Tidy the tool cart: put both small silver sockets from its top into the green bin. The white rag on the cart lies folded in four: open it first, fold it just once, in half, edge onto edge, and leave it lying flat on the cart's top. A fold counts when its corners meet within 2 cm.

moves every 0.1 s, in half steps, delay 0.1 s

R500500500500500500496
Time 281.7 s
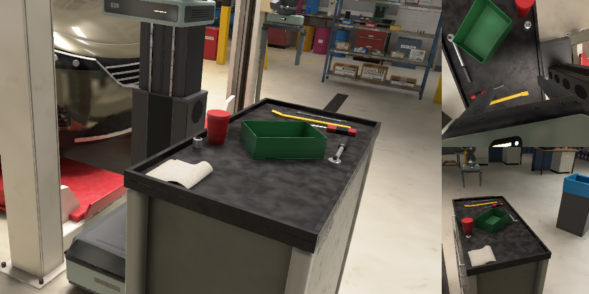C520 R554553612500600500408500540110e533485623

R493500493499498501500
R481500485496496504483
R460498467492490512500
R436496448488484519484
R419492432484480526500
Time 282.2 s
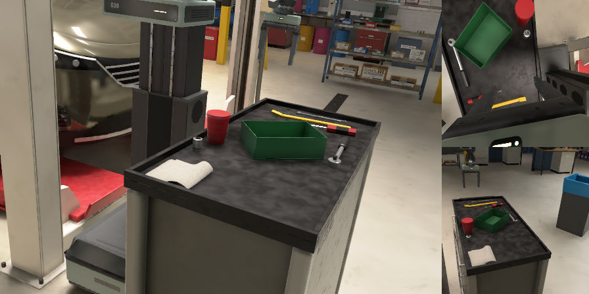C520 R547552605493600495406495534077e530485621

R408486423483476531485
R404482421485476532500
R404476421486476533488
R407472424486478533500
R414470428487480532496
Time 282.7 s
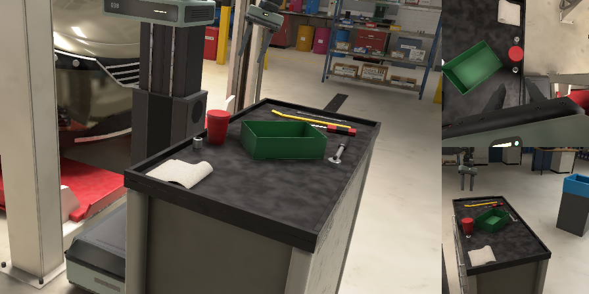C520 R523548585469593478405472516050e523485613

R432472444490484526500
R454480461494490519500
R475486480496494510500
hold
R499498499499500501500
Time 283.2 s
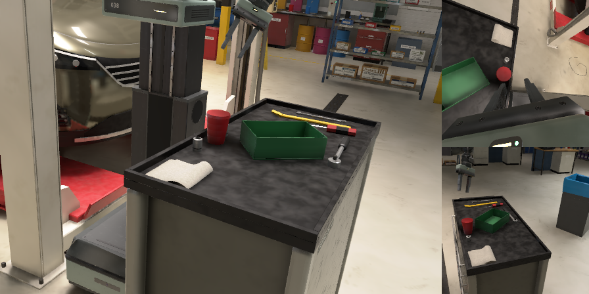C520 R512543576459587471409460509046e519485610

hold
hold
R500502500
R500510500e501512501
R500522500e501524501
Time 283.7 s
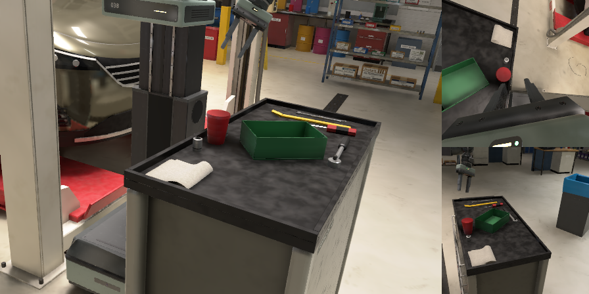C520 R512544576459586471409460510046e520486610

R500534500e501534501
R500544500e499542501
R500552500e496546499
R500560500e493546496
R500558500e494546497
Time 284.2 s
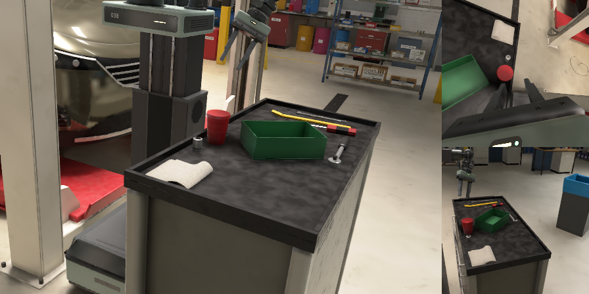C520 R512555576460587471408461509046e519497610

R500554500e497546500
R500554500e499546499
R500554500e497546500
R500552500e500546500
R500552500e500546500
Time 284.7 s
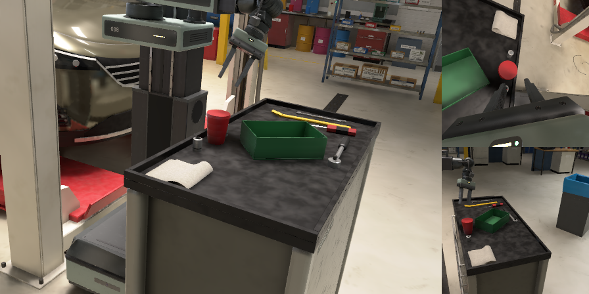C520 R512568576460587472408461509046e519510610

R500552500e500546500
R500554500e497546500
R500552500e499546501
R500552500e499546501
R500552500e499546501
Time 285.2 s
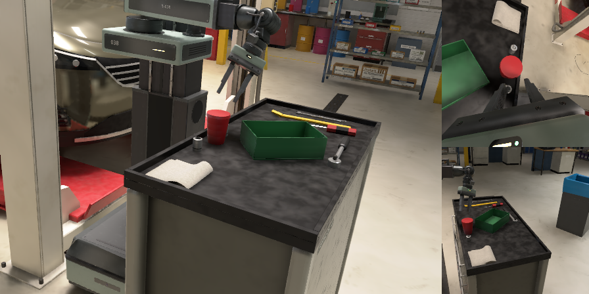C520 R512580576460587471408461509046e519522610

R500552500e497546500
R500554500e497546500
R500552500e497546500
R500548500e501546501
R500538500e504544504
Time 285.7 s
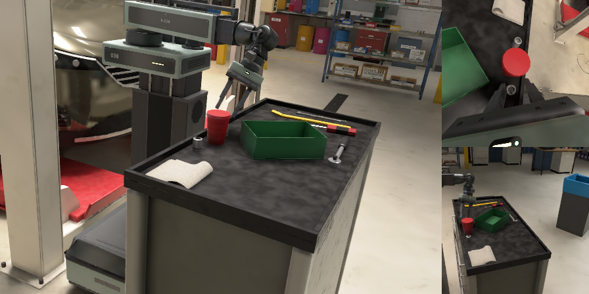C520 R512593576460587471408461509046e519535610

R500526500e504530504
hold
hold
hold
hold
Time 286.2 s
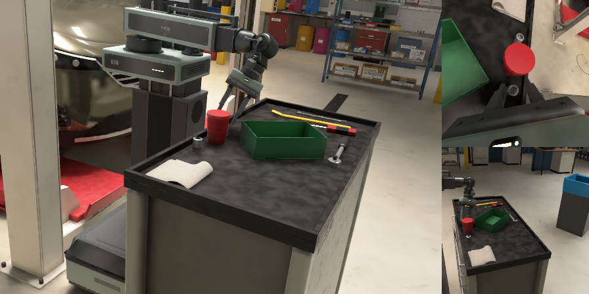C520 R512596576459586471409460510046e520538610

R500504506503500497500
R501510511504500493500
R504518517509500487500
R505524518512500481500
R504526514514500478500
R500524508517500475500
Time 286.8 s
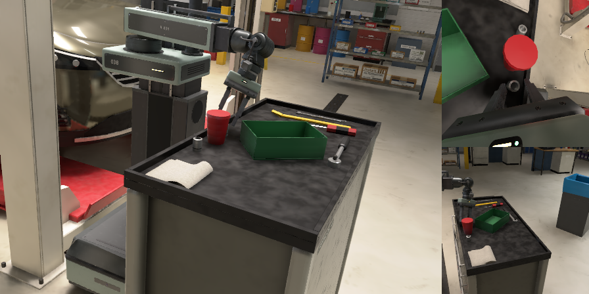C520 R513600579469592477405469507046e513538610

R499522501519500476500
R497518494517500475500
R497514492517500475500
R498508493516500477500
R498504496512500484500
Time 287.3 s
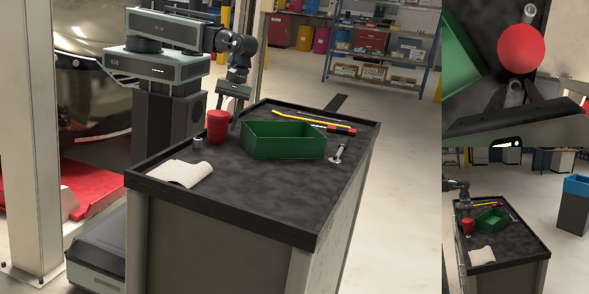C520 R512605579490599492401490504046e501538601

R500502497507500490500
hold
hold
hold
R499500499500500500460
R499500499500500500460
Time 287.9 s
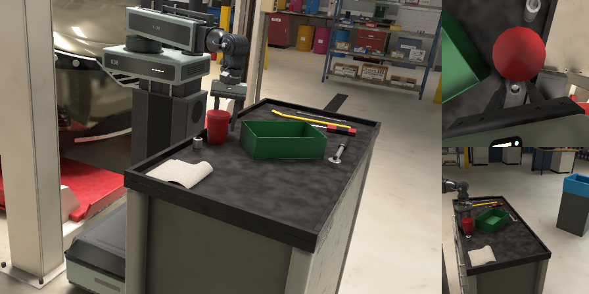C520 R512605578496600497400496503046e498538599

R500500500500500500460
hold
hold
R500500500501500501470
hold
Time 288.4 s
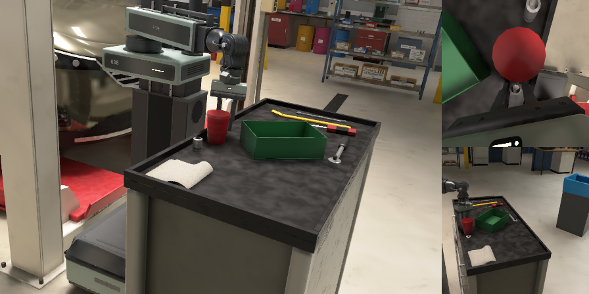C520 R512605578496600497400497503029e499538599

hold
hold
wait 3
R500500500496500504500
R500498500492500509500
R501496501487500518500
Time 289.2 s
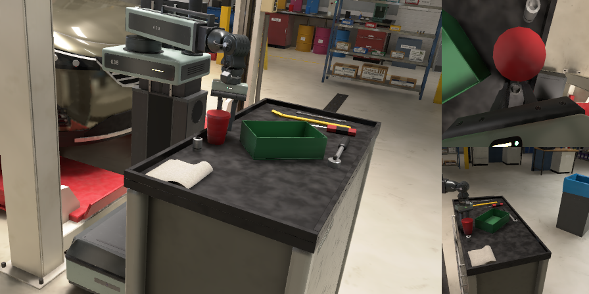C520 R512605578493600494400493504029e500538600

R503490503481500524500
R507480504478500531500
R510470504475500534500
R517460502471498535500
R523452502468496533500
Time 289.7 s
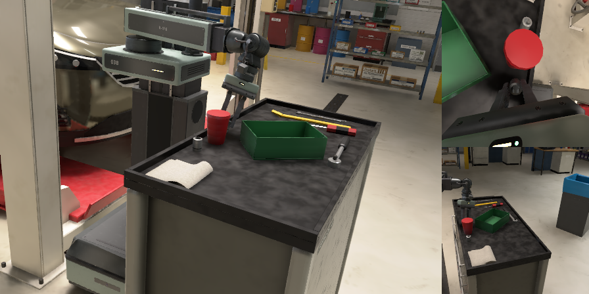C520 R515599579467591474406468507029e517538611

R532444497465496530500
R543440491463494526500
R560442476464488519500
R572448462465482509500
R578466449471480496500
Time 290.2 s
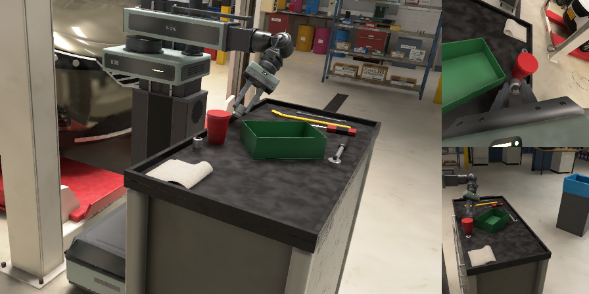C520 R528585574455569444412453513029e536538623

R579488442484478485500
R570518437500478476500
R559542440517480472500
R542558454530486473500
R524562468538490475500
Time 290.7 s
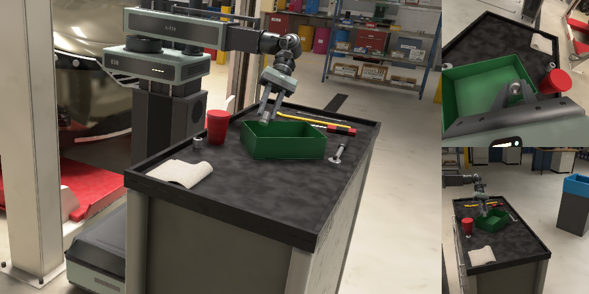C520 R545590560477578441405470498029e539538612

R510562480543494479500
R504552490543498482500
R501540496540500485500
R499528499535500488500
R497518500525500490500
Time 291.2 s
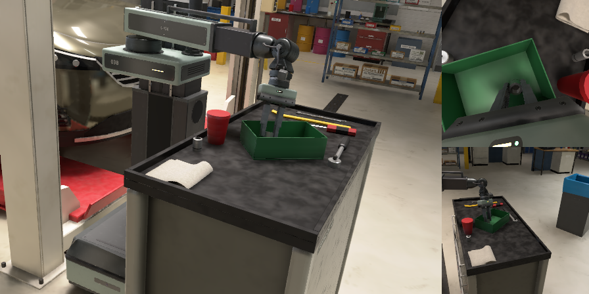C520 R546603558491596473402488488029e533538592

R500510500515500495517
R500504503507500498500
R501504501
hold
hold
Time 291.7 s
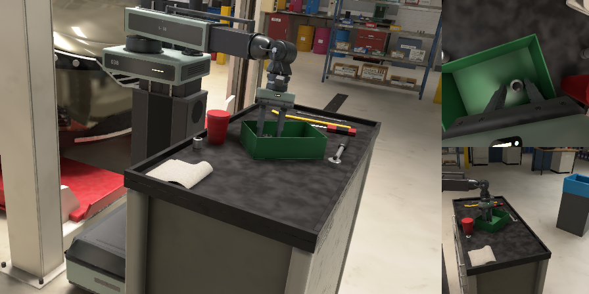C520 R546604557494598479401491487046e531538588

hold
hold
R499496499496500502500
R499492499490500505500
R497486497481500509500
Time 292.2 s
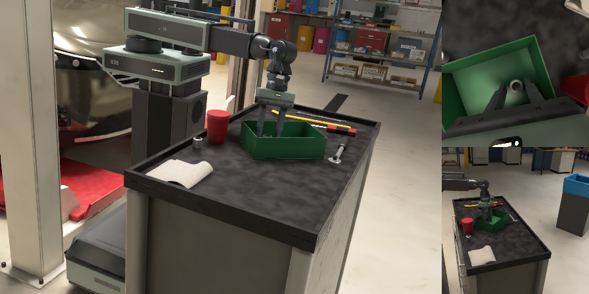C520 R546603557492597476401489487046e532538589

R496476496471500514500
R491464495466498520500
R487456491464498524500
R474450484468496530500
R459444477472494537500
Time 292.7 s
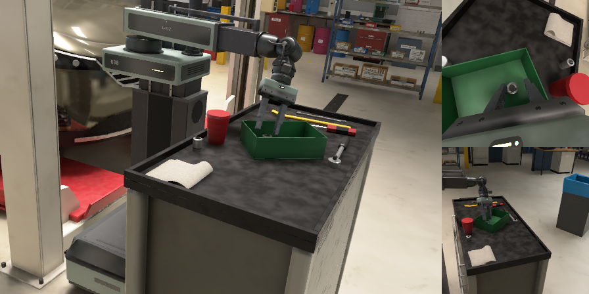C520 R543594555476583450406468491046e538538602

R440446470481490542500
R424452461491490543500
R413464456502488540500
R408478455509488535503
R407494457518488527500
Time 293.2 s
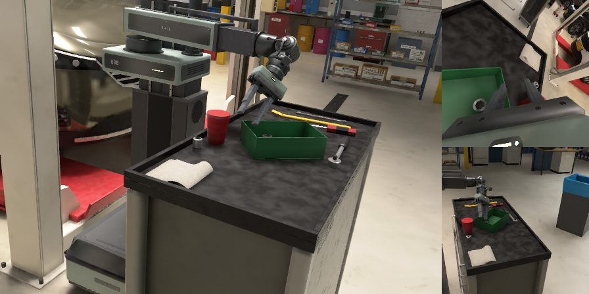C520 R523584545456568442424437484046e533538599

R409508461524488521504
R413524465533490514500
R419538470538492505500
R437546481539496495500
R454544491535498488500
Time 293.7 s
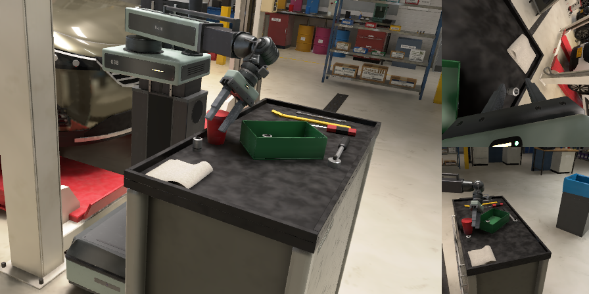C520 R502591536454579459432439459050e516538582

R476534497525500487500
R487520499515502489500
R494510500507502495500
hold
hold
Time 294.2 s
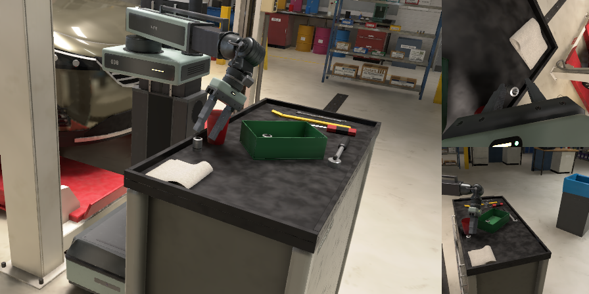C520 R498596536459586470428449452050e510539575

hold
R500502500503500497500
R499508499504500493500
R501516493508500488500
R502524489513500482500
R500526494516500477500
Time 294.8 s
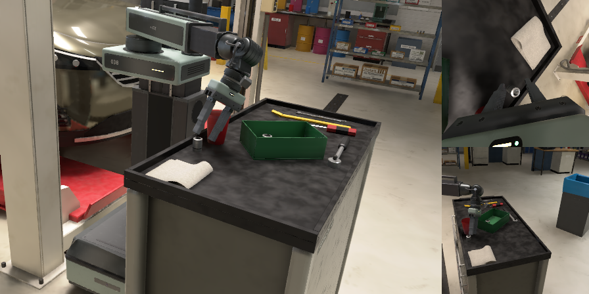C520 R498599535464590474425456450050e506538571

R492524506517500475500
R484520518517500475500
R483518522517500475500
R483514522517500475500
R487510518516500479500
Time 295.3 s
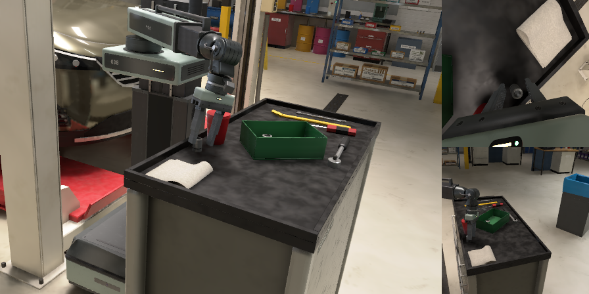C520 R495604538486598489418482445050e491538566

R492506512512500484500
R493502507507500490500
R496500504504500496500
hold
hold
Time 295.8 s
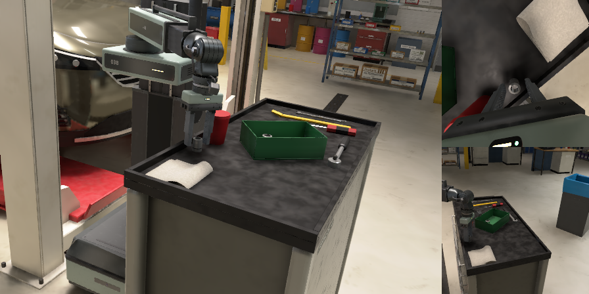C520 R494605540496600497417495444050e485538564

R500500500500500500460
R500500500500500500460
R500500500500500500460
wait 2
R500500500500500500471
hold
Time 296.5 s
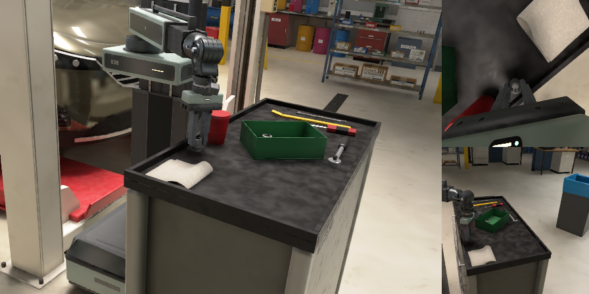C520 R494605540496600497417495444026e485538564

hold
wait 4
R501498499497500506500
R503498494493500510500
R508494491488500519500
R512488487486500528500
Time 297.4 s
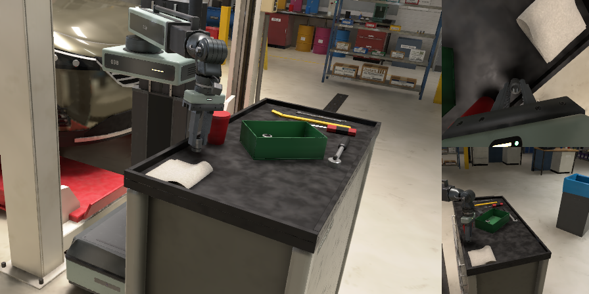C520 R494605539489599493418487444026e489538566

R519478482482500535500
R529468477478500539500
R544458475475500542500
R561450477474498541500
R576446485475498537500
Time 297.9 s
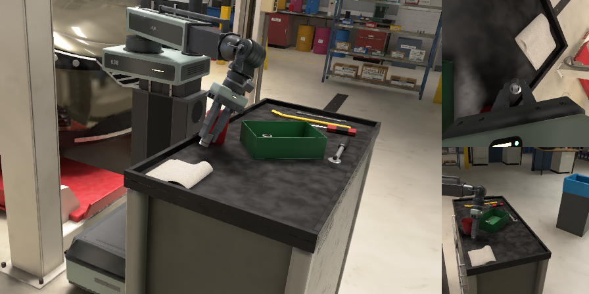C520 R504596534456586474429449451026e517538570

R586444497476498532500
R591448509479498527500
R595456521483498522500
R595464532487498515500
R596474540491496510500
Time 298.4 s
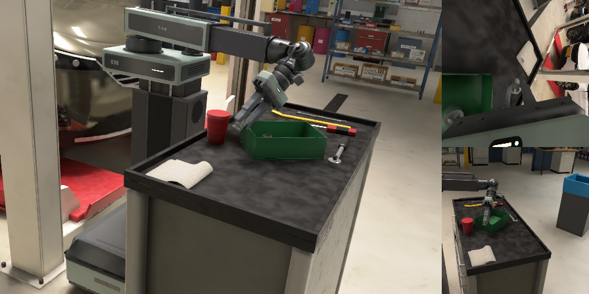C520 R528584537439568459444426461026e549538580

R594488548494496503500
R595502550498498496500
R590524552506498487500
R585544549514498478500
R567558536521498468500
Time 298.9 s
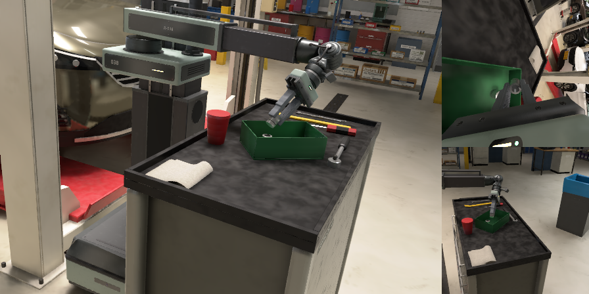C520 R552587551444572458441430459026e568538591

R548566522526498462500
R529564510529498459500
R519556503529500459500
R510544501528500463500
R506530500524500468500
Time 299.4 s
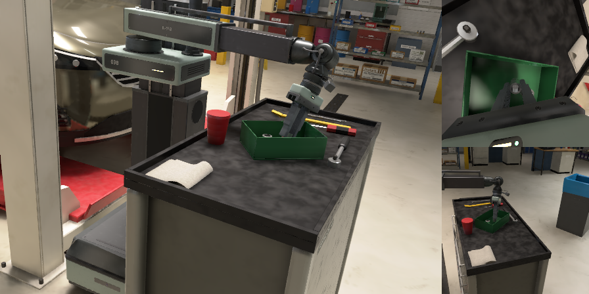C520 R560601554472594479424465445026e559538583

R504518498516500477500
R503510500509500487520
R500504500505500494500
R500502500
hold
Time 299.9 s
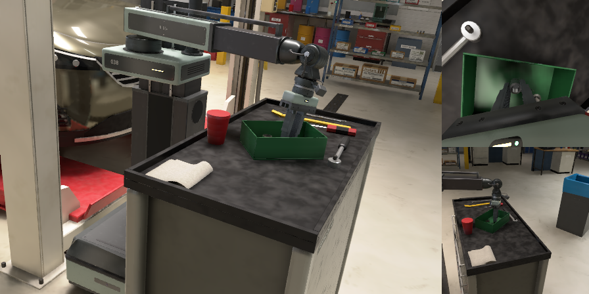C520 R561604554484598487421479443026e552538578

hold
hold
hold
hold
hold
hold
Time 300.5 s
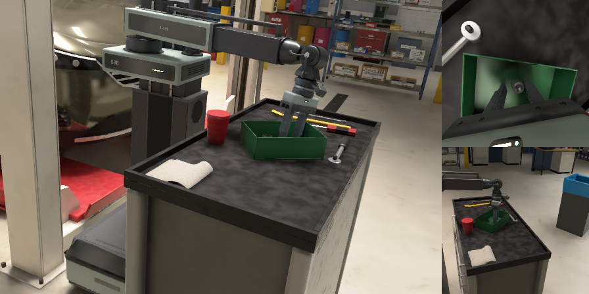C520 R561604554483598487421479443046e552538578

hold
R499496499496500504500
R499492499492500512500
R497484497486500522500
R494472497479500529500
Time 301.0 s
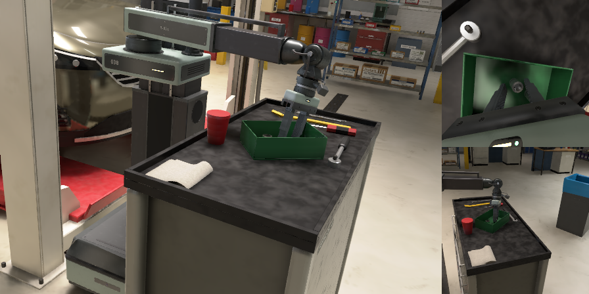C520 R560602553475595482423469444046e557538580

R490458493473498535500
R482446490474498538500
R469438480472496540500
R452432470471492538500
R430436455475488531500
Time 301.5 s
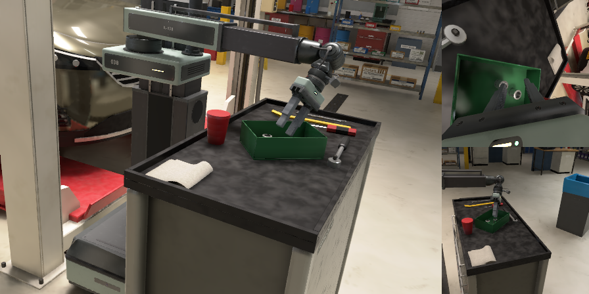C520 R554589549448575459441434454046e567539590

R409446442480484522503
R399466436485482514500
R399484436490480505508
R399498436496480496500
R399506436500480492504
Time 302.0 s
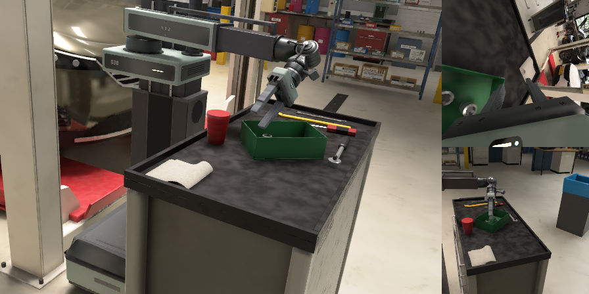C520 R529582533450564442454424455054e543539587

R400514437504480490500
R403520437506480487505
R405526438511480485500
R405530438513482485505
R406534440516482485500
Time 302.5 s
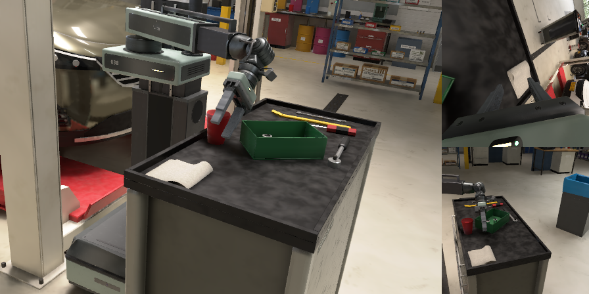C520 R504588516468573440455432441068e509539576

R408536441520484483500
R409540442526484483500
R412542442530486484500
R418544448536488484500
R427544453542490484500
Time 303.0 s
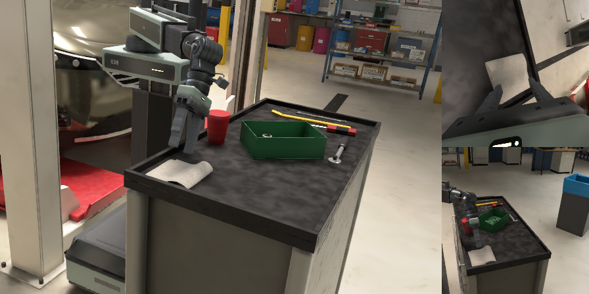C520 R481598501487590458456456421068e479538552

R446540465545492486500
R465532476546496488500
R481520488543498488500
R488510495540500488500
R493502499529500491500
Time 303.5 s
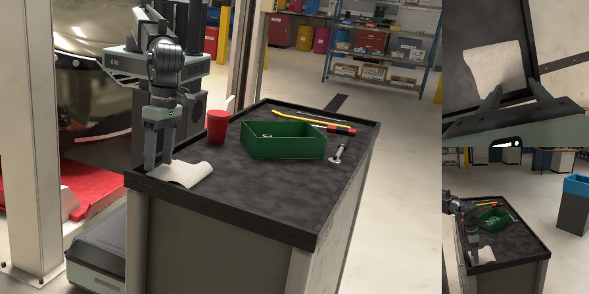C520 R472605495500600495457496410068e465538522

R496500499518500495500
R499498501510500498500
hold
hold
R500500500
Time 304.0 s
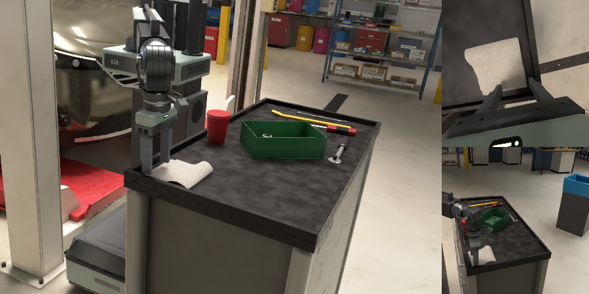C520 R471605495502600504457505410068e464538516

R501500499
R510500498500502500500
R515500498500504500500
R513500498
hold
hold
